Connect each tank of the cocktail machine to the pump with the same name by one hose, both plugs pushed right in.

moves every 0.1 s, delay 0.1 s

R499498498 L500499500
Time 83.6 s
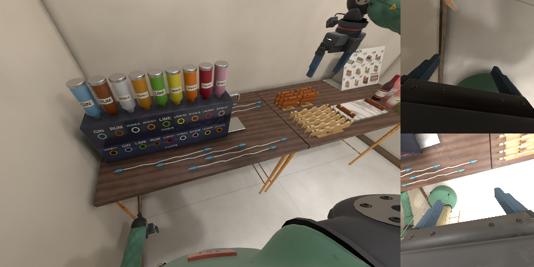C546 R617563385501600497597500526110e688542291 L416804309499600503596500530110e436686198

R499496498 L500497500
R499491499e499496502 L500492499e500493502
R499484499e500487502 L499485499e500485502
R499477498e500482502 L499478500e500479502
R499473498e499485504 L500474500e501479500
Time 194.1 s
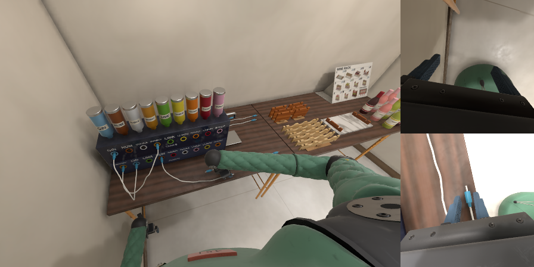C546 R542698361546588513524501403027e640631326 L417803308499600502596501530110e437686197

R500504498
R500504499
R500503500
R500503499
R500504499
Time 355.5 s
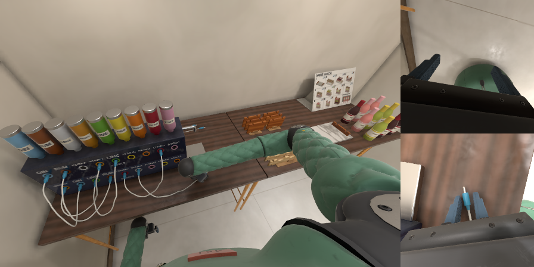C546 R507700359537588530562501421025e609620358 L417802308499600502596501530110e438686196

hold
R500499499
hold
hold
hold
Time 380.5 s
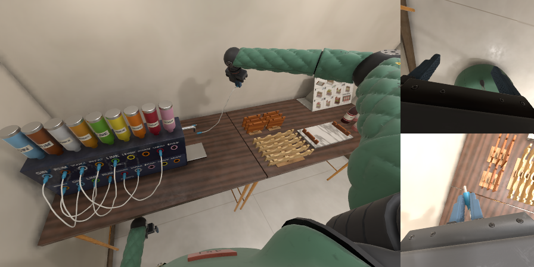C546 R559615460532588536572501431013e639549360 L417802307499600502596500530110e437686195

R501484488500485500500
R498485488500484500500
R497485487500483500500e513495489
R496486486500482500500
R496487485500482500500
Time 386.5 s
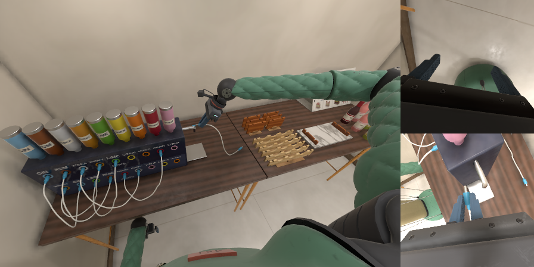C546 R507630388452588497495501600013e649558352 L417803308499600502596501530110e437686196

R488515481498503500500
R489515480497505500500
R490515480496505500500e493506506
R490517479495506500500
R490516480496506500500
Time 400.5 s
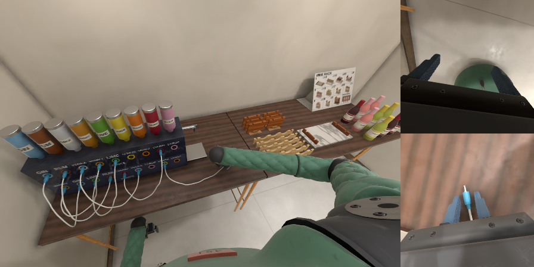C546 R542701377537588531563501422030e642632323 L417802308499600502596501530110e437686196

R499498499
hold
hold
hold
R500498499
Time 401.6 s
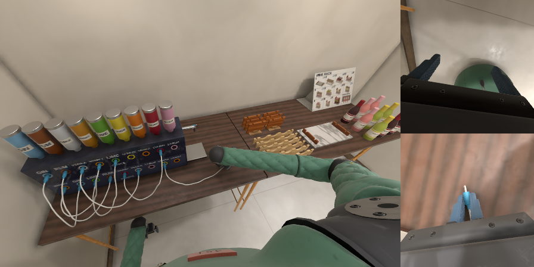C546 R542701377537588531563501422013e642632323 L417802308499600502596501530110e437686196

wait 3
R499488498500499500500
R497478496500498500500
R494470495501497500500
R492467494501496500500
R489466493500494499500e499491510
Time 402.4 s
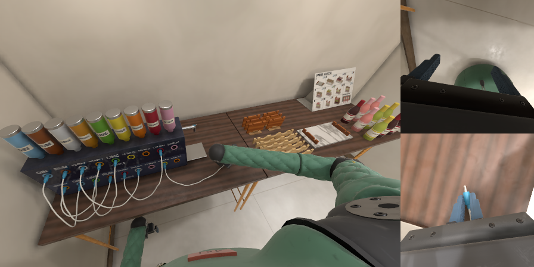C546 R540693376535588532565501424013e643630324 L417802308499600502596501530110e437686196

R487468492500492499500
R483468491501490499500
R481470490501489499500
R478469490501488500500
R476470490500488500500e489496515
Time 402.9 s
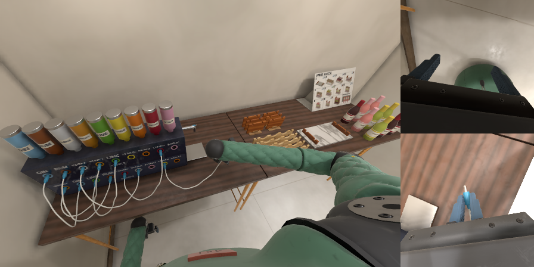C546 R533677372531587538576501436013e642627329 L417802308499600502596501530110e437686197

R474472489500489499500
R472473489501489499500
R472475488501489499500
R471475487501488500500e481500516
R472478488501489500500
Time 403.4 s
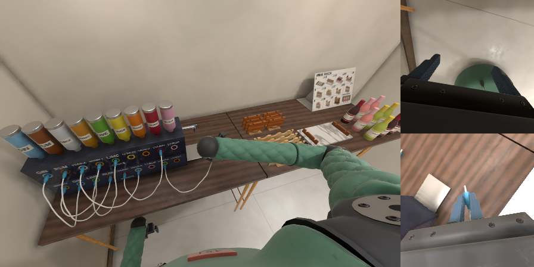C546 R520662366523586545589501453013e634627336 L417802308499600502596501530110e437686196

R472479488500489500500
R471480488500489500500
R469480487501489500500e474501517
R466480486501489500500
R465481487500490500500
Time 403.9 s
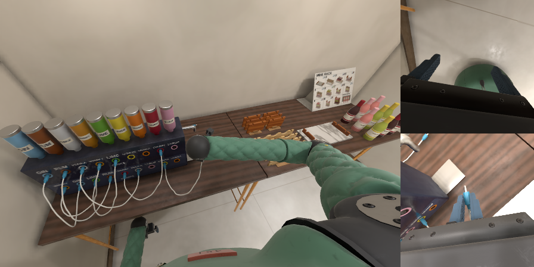C546 R506651360513586550596502473013e622628345 L417802308499600502596501530110e437686196

R465482487500490500500
R465483487501489500500e467500517
R465486487501489500500
R465489487500490500500
R465493487500490500500e467501511
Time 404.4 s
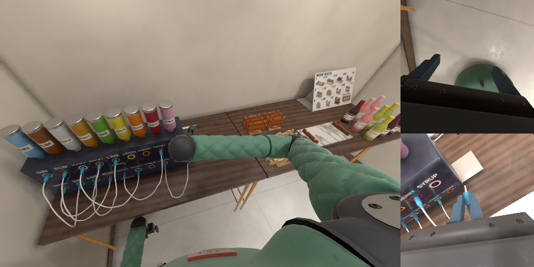C546 R488643353503585552600501492013e605629353 L417801308499600502596501530110e438686196

R464495488500491500500
R464496489500492500500
R463498488499493500500e465494513
R463498488499494500500e466477523
R463498489499494500500e465466528
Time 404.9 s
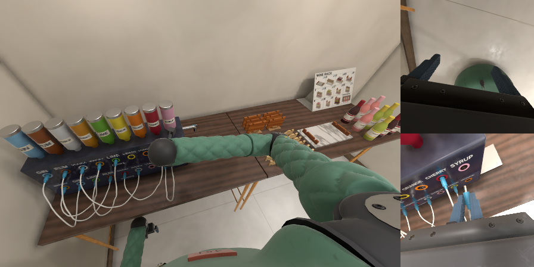C546 R470641347495586551600501508013e587630359 L417802308499600502596500530110e438686196

R464499489498494500500e466465527
R464499490498494501500e465463525
R466499490498494501500e467469519
R466500489498495500500e467483510
R464503491499496500500
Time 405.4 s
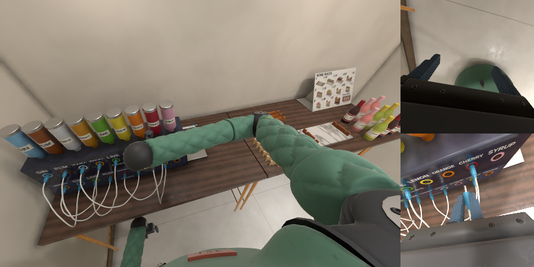C546 R451641342490587549598501518013e568611373 L418801308499600502596500530110e438686196

R462506493499496500500
R464510497499497500500e470504497
R467512500499497500500
R472515505
R479516509500498501500
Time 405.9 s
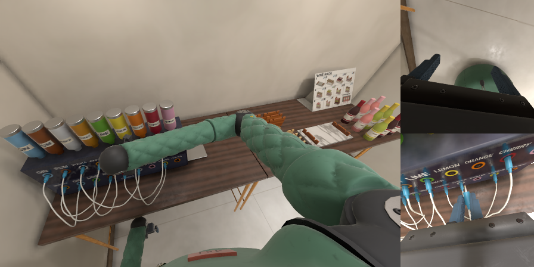C546 R432646340488588546597501525013e550612372 L418802308499600502596500530110e439686196

R486515510
R492513509
R497507505
hold
hold
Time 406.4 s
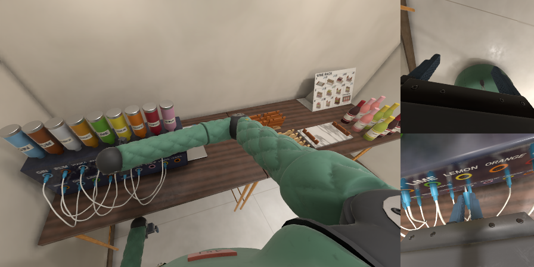C546 R424653345486588546596501526013e547615370 L418802308499600502596500530110e439686196

hold
hold
R502498500
R503498500
R504498500e503496502
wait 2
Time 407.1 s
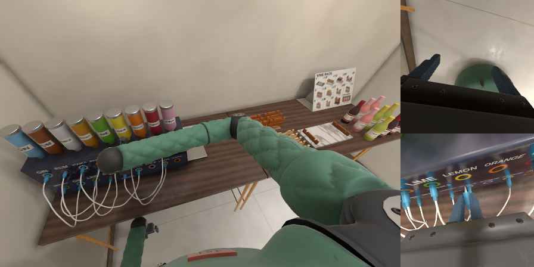C546 R425653345486588546596501526013e547614371 L418802308499600502596500530110e439686196

hold
hold
R500499500
R500499501500500499500
R500499503
R500499504
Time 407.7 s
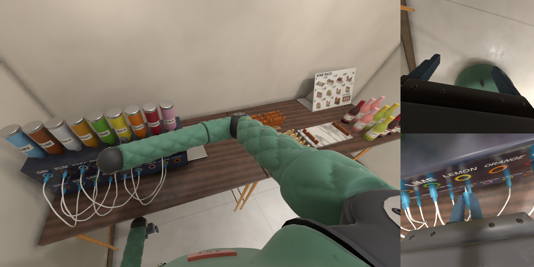C546 R424654346487588546596501526013e547614371 L418802308499600502596500530110e439686196

R500499505
R500498505
R500498504
R500498503
R500499503
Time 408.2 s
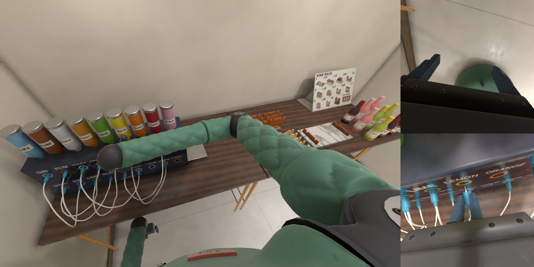C546 R424654348487588546596500526013e547613371 L418802308499600502596500530110e439686196

R500499503
R500499503
R500498503
R500499503
R500499504
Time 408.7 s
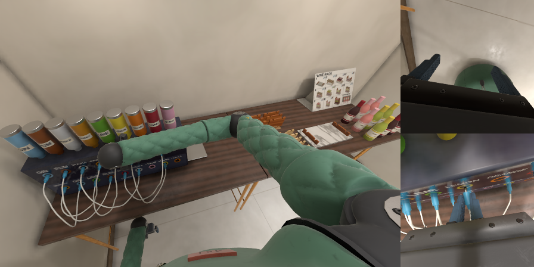C546 R423654350487588546596500526013e547613372 L418802308499600502596500530110e439686196

R500499504
R500499505
R500499504
R500499504
R500499505
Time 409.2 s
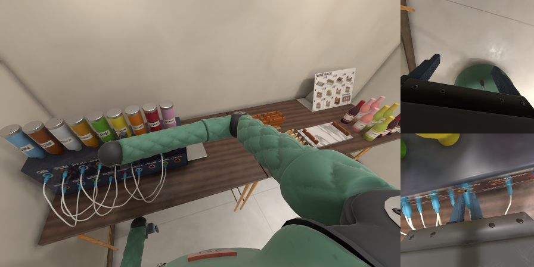C546 R423654352487588545596500526013e547613372 L418802308499600503596500530110e439686196

R500499506
R500499506
R500499505
R500499505
R500499506
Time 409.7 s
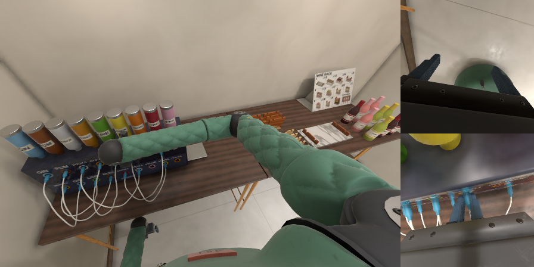C546 R422654353487588545596500526013e547613372 L418802308499600502596500530110e439686197

R500499507
R500499508
R502499500501500500500
hold
hold
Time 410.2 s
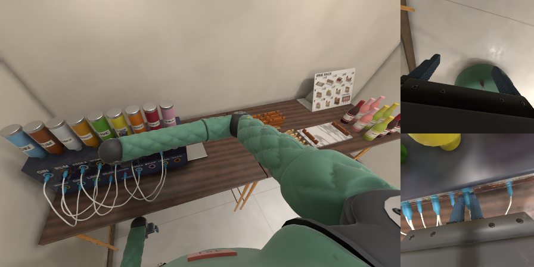C546 R422653354488589544596500527013e548613372 L418802309499600502596500530110e438686197

hold
hold
hold
R503499500502500501500
R503499499
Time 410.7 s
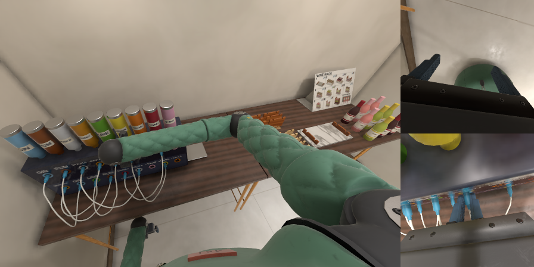C546 R423653353487589545596500527013e548613372 L418802308499600502596500530110e439686196

R503499498
hold
hold
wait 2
R503499499500501499515
R502499500500501499513
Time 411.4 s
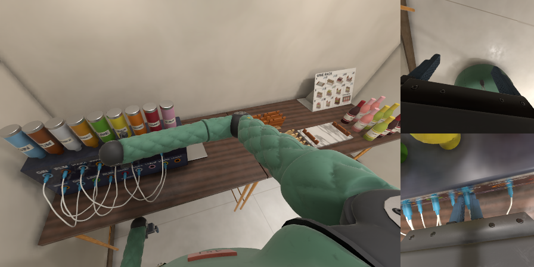C546 R423654352486588546596501527013e548613371 L418802308499600502596500530110e439686196

hold
R501498500
hold
hold
hold
hold
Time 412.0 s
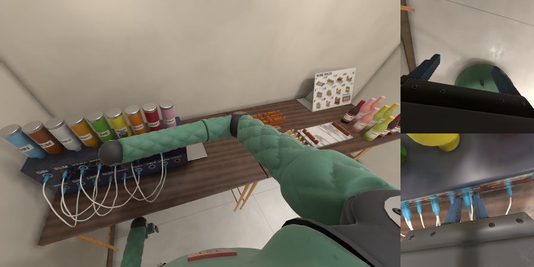C546 R423654353487588546596500526026e548613371 L418802308499600502596500530110e439686196

hold
R502487493
R504475486
R506470482500501501500e496491504
R511472482501502501504
R524476485502505500500e507489506
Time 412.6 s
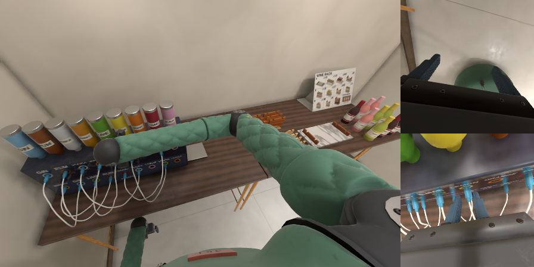C546 R424646348487588546597501526026e546611372 L418802308499600502596500530110e439686196

R538483488503508500500e517476512
R548489493503509501500e527457520
R554492498503509501500e532444523
R554494505502509500500e534443520
R550495510502510500500e534449514
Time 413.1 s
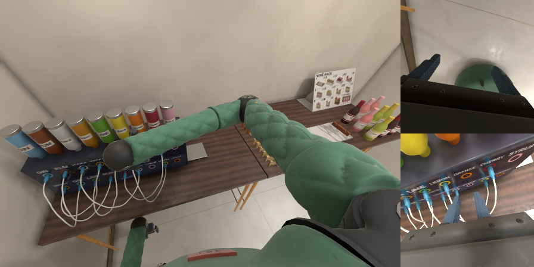C546 R443638343492585552599501514030e556594380 L418802308499600502596500530110e439686196

R547496513501511500503e536461508
R548496514500511500500
R549497516500511499500e548492498
R548498517500511499495
R548497519500511500500e550494493
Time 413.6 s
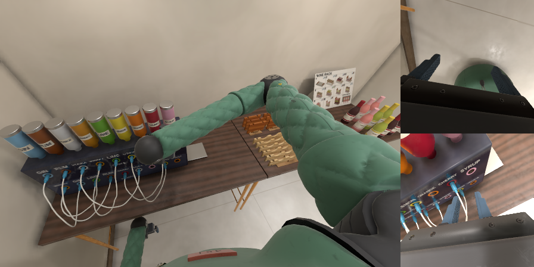C546 R468637350502584554600501495033e577578383 L418802308499600502596500530110e438686196

R549498520500511500500
R548497522501510499500e552493488
R544499522500510499500
R542499523500511500500e545493486
R541499522501511500500
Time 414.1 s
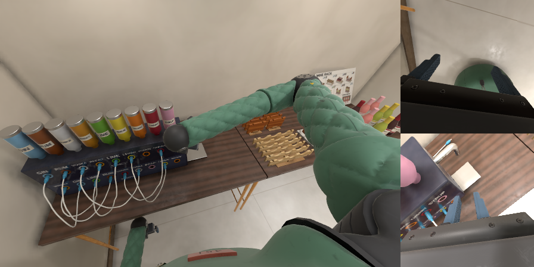C546 R492637362512584553597501476028e603575377 L417802308499600502596500530110e438686196

R540497523501511500500e539492485
R537497522500511499500
R532497521500510499500
R529497521501510500500e525495487
R527499523501511500500
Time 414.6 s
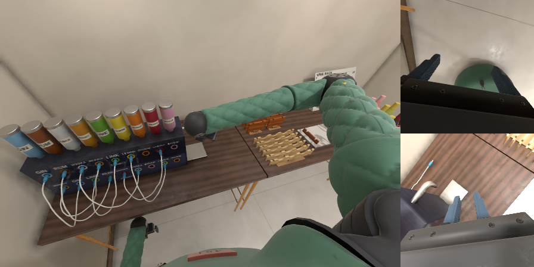C546 R512635375523584550590501457028e623571369 L417801308499600502596501530110e438686196

R525500527500512500500
R523501532499512500500
R521501537499511501500e511496493
R518503542499511501500
R515505545500511501500
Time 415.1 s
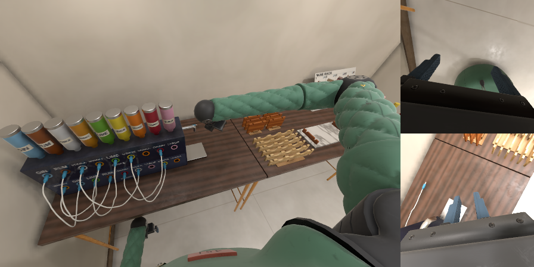C546 R523636389531584544580501441028e633569364 L417801308499600502596501530110e437686196

R513508547500512500500e494502504
R511507548500512500500
R508507547500511501500
R506507546500511501500e484504509
R502509542499511501500
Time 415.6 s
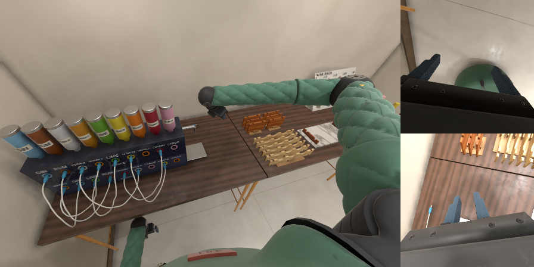C546 R531641418540585534564501423028e630570365 L417801308499600502596501530110e437686196

R496509540500511501500
R492512536500510501500e470509514
R487513533500509501500
R479515532500508501500
R473519530500507501500
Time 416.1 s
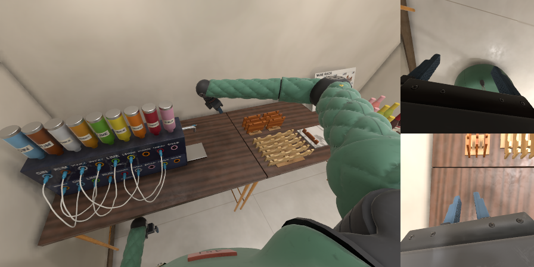C546 R529648440544587524548501412028e618574371 L417802307499600502596501530110e437686196

R468520527501506501500e450515516
R466522523501506501500
R464524521500507501500
R465527519500507501500
R464529515501507501500
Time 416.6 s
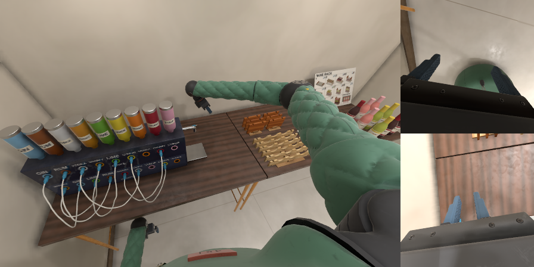C546 R514660455545587517535500406028e594582378 L417802307499600502596501530110e438686195

R466530510501506500500e446520504
R469531506500504500500
R471531504
R470533502501500501500
R472533500
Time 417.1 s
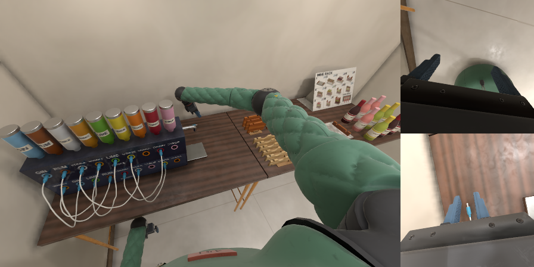C546 R498676462546588512526500403028e570591379 L418801307499600502596501530110e438686195

R478528498
R485520496
R493510497
hold
hold
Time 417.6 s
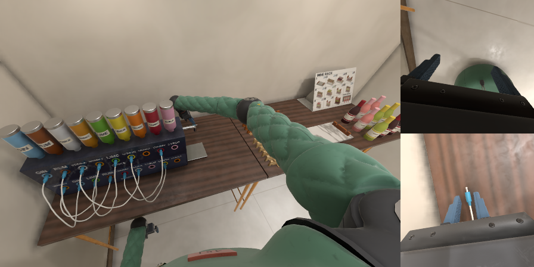C546 R488690462546588513526501403028e557599377 L418801307499600502596500530110e439686195

hold
hold
hold
R499498498
hold
hold
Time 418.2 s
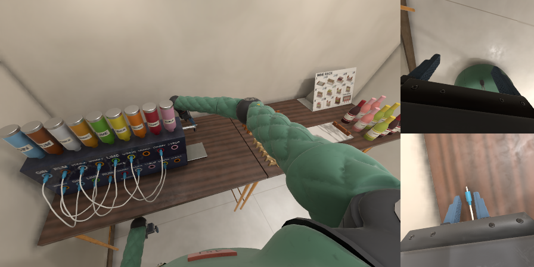C546 R488690462546588513526501404028e557599377 L418801307499600502596500530110e438686195

hold
R501500499
R501502499
R502504499500501500500
R502504500
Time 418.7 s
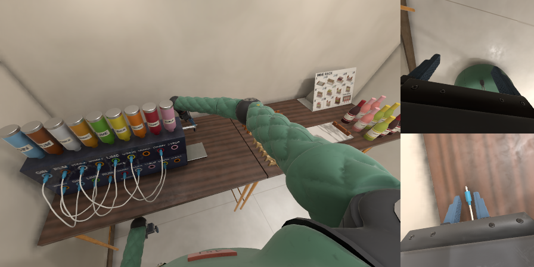C546 R488691462546588513526501403028e556600377 L418801307499600502596500530110e438686195

R502504500
R501504499
R501504498
R501504499
R501503499500501500500
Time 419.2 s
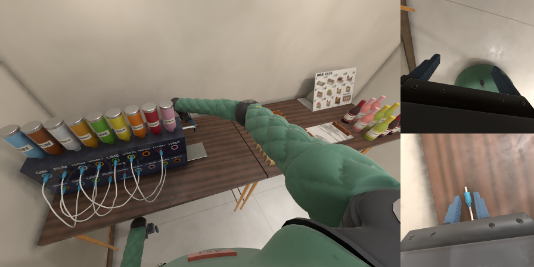C546 R488694462546588513525501403028e555602376 L418801307499600502596500530110e438686195

R501504499
R501504499
R500504499
R500503499
R501504499
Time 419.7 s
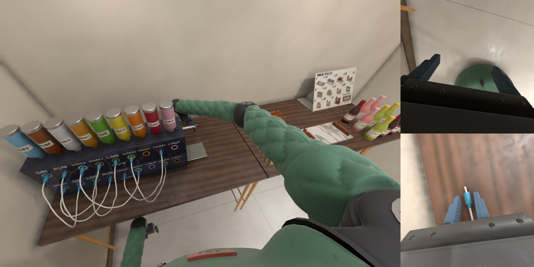C546 R489697463546588512524501403028e554603376 L418801307499600502596500530110e438686195

R501504499
R500504498
R500504498
R500504499
R500503499
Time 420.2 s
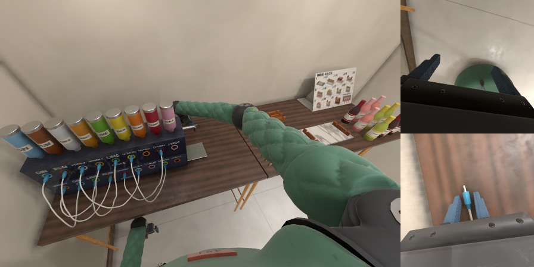C546 R489700463546588512524501403028e552605375 L418801307499600502596500530110e438686195

hold
R500498498
hold
R501498499
hold
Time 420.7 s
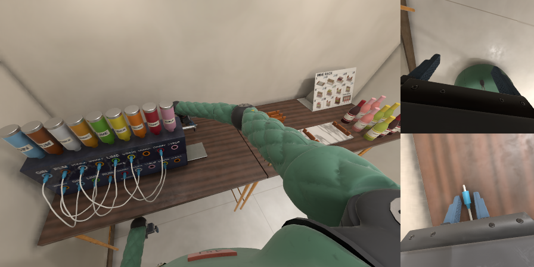C546 R488700463546588512525501403028e552605375 L418801307499600502596500530110e438686195

hold
hold
R500498499500500500472
hold
R501497499
hold
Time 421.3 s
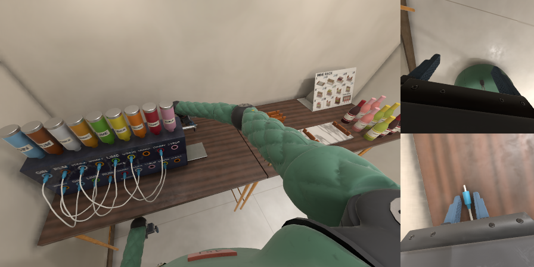C546 R489700463546588512524501403027e552605375 L418801307499600502596500530110e438686195

hold
hold
hold
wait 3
R501487498
R502475498
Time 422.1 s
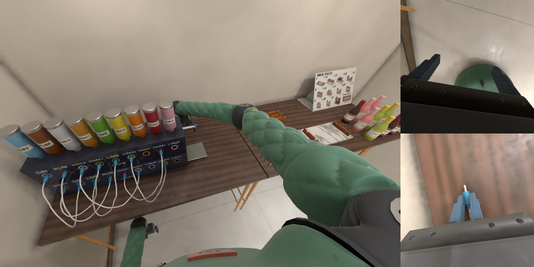C546 R489700463546588512524501403012e552605375 L418801307499600502596500530110e439686195

R505464499500499500500
R507460500
R510460501500498500500e513482507
R512463501500497500500
R518465502500497500500
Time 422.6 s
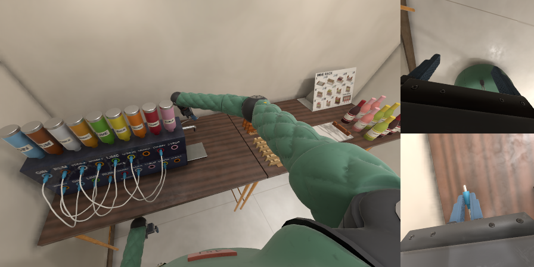C546 R492681463546588514527501404012e563597378 L418801307499600502596500530110e438686195

R523468502500497500500
R528469503500496500500e524484503
R532471503500496500500
R536473503499496500500
R537475503499497500500
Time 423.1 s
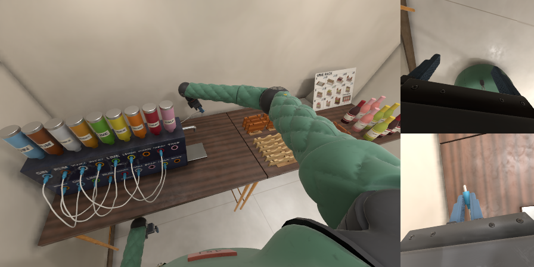C546 R506666464544588517534502406012e580588379 L417802307499600502596500530110e438686195

R538473504500497500500e529485498
R536473503500496499500
R534471503500496499500
R532470502500496500500
R532468502500494500500
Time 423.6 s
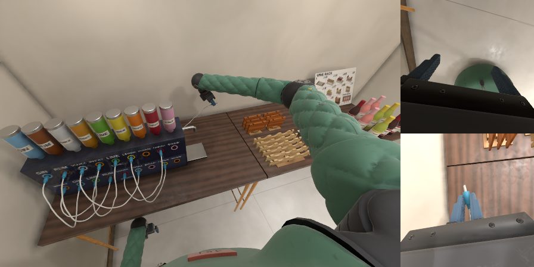C546 R525652466543588520541501409012e598580377 L417802307499600502596501530110e438686195

R532466501500491500500e529482494
R531465499500490500500
R533462497500490500500
R533461495500489500500
R532463494500489500500e531482486
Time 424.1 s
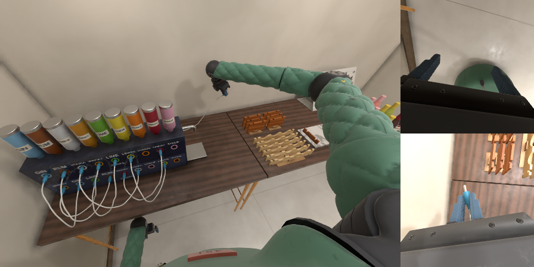C546 R543634466539588528556501417012e618570371 L417801307499600502596501530110e438686195

R529465494500490500500
R526465494500490500500
R521468492500489500500
R516469490500489499500
R510476489500488499500
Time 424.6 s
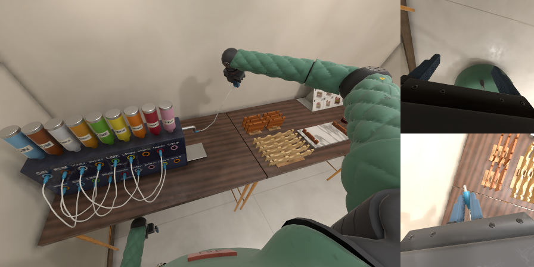C546 R557617462533588535571502430012e635562362 L417802307499600502596500530110e437686196

R506480489500486500500e516491489
R502483487499485500500
R500483485500483500500
R498484484500482500500
R498485484500483500500
